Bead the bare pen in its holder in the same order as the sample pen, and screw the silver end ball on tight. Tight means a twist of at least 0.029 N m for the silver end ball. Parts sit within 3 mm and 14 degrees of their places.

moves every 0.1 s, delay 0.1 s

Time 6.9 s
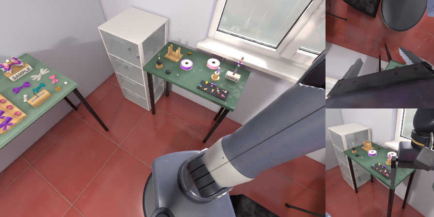C557 R625620311500600499401500490110e555526278

hold
B504498500
B516493500
B530486499
B541480499
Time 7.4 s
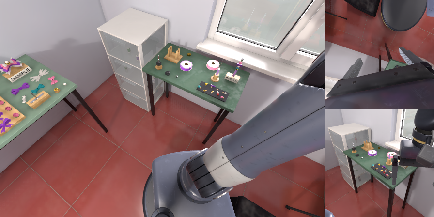C558 R625620314500600500401500489110e555526279

B546478499
B546479498
B540482498
B529486499
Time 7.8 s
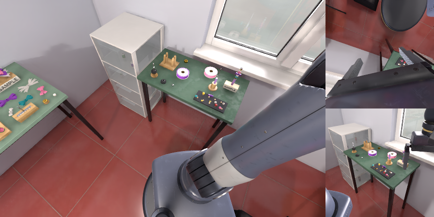C557 R629620315500600499401500490110e559526282

B514493500
hold
hold
hold
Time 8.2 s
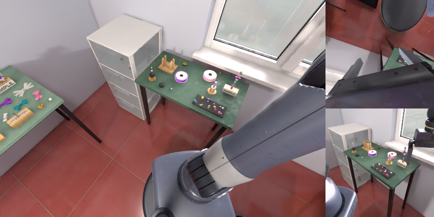C558 R626619312500600499401500489110e557525279

R500500501
hold
hold
R491507508500503500460
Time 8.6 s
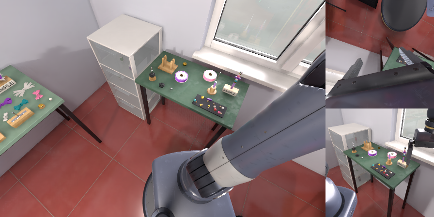C559 R626623308500600499401500489110e557529275

R481515518500507500460
R474520526500510500460
R470523530500512500460
R467526532501512500460
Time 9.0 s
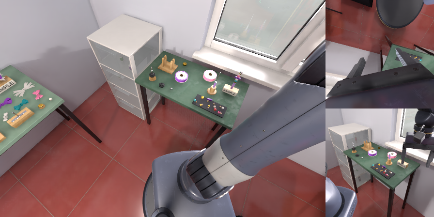C559 R616632318500600499400500503083e556530278

R466527533501512500460
R466526532500513500460
R465527533500513501460
R466527533501513501465
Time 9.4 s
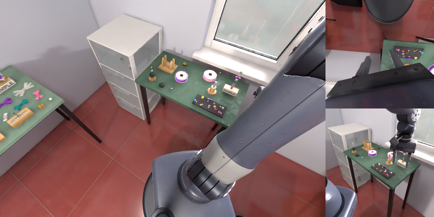C559 R603642331500600499402501520051e556531284

R467527533501513500500
R466526533501513500500
R466526533501512500500
R467527533501512500500
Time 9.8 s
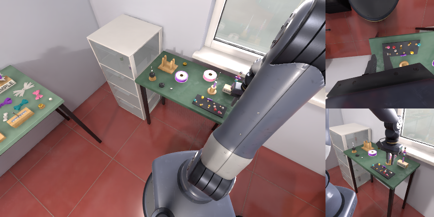C559 R586656347501600499409501541021e556535298

R468527532501512501500
R472525531501509501500
R478524528501505500500
R486522524
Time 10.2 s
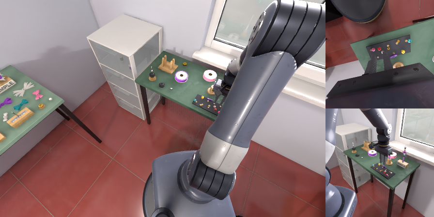C559 R574667361501600500415501553021e554542312

R493519518501501501500
R497515513
R500510509
R501505504
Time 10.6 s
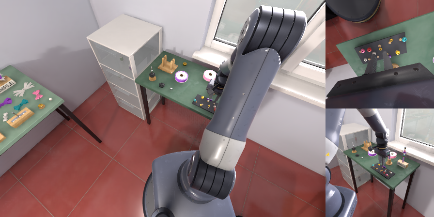C559 R572674367500600500415500553021e555548319

hold
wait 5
R500499499
hold
hold
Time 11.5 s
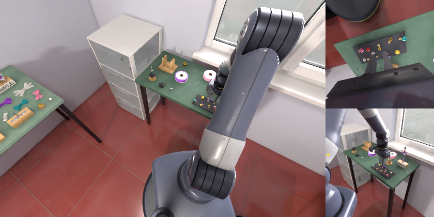C559 R572675367500600500415500553021e555548320

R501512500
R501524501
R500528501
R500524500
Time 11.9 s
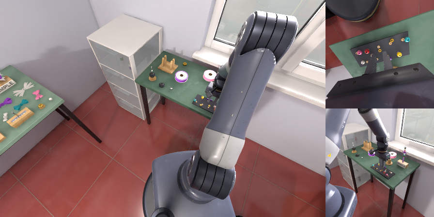C559 R573683368500600500415500553021e557553325

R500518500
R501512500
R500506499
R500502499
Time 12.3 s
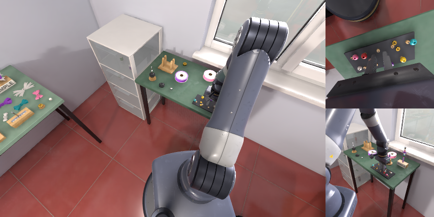C559 R573689368500600500415500553021e558557328

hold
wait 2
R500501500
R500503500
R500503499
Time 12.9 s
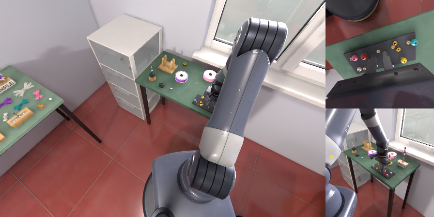C559 R573690368500600500415500553021e559558329

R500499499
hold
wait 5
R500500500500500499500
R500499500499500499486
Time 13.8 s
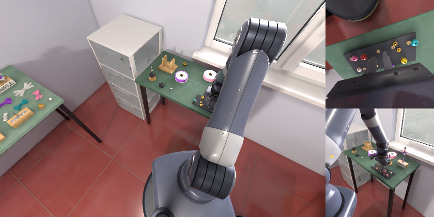C559 R573690368500600500415500553021e558557329

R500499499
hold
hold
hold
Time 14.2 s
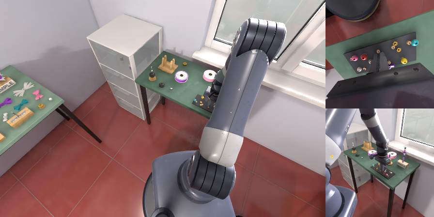C559 R573690368500600499415501553003e558558329

hold
R500488500501498500517
R499478500501496500500
R494480502500490500500
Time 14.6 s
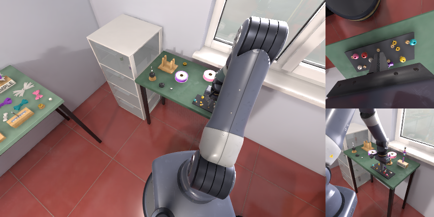C559 R573685368501600500414500551013e557554326

R489487505499483500500
R486494507500481500500
R485498508500481500500
R484500508500480500500
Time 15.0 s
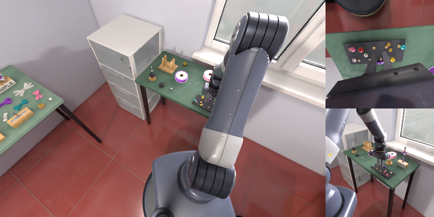C559 R567682371501600500403501526020e553553326

R485501508500481500500
R487501506500487500500
R490501504500492500500
R495500502
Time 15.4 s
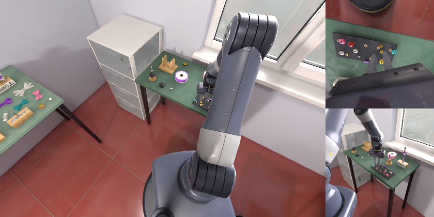C559 R561682374501600500400501504020e550554328

hold
hold
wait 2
R500509500
R500518500
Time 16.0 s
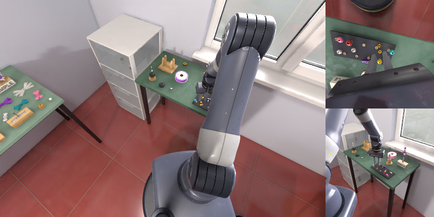C559 R561684374501600500400501504020e550555329

R500518500
R501512500
R501506500
hold
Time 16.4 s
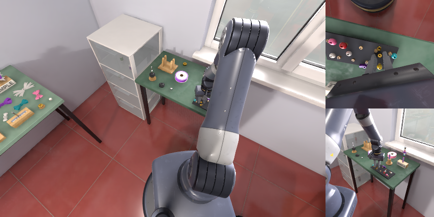C559 R561690375501600500400501504020e551559332

hold
R500499499500500500487
hold
hold
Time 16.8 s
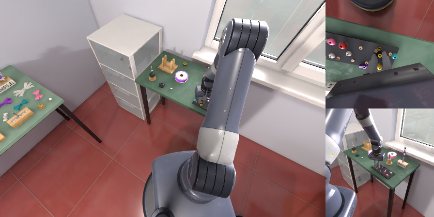C559 R561690375501600500400501504011e551559332

hold
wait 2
R500485499
R501470501
R506459506
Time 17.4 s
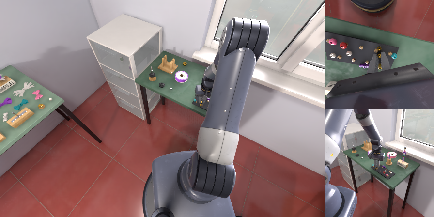C559 R561685375501600500400501504011e550555328

R512454513
R516452518
R518452520
R519453520500504500500
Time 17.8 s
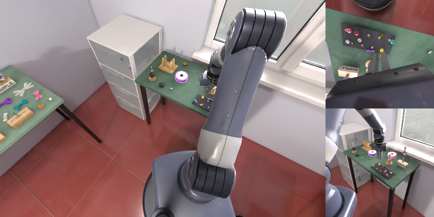C559 R567666381501600500400501504011e551548321

R519454520500508500500
R518460521500511500500
R518466521500514500500
R518477519500513500500
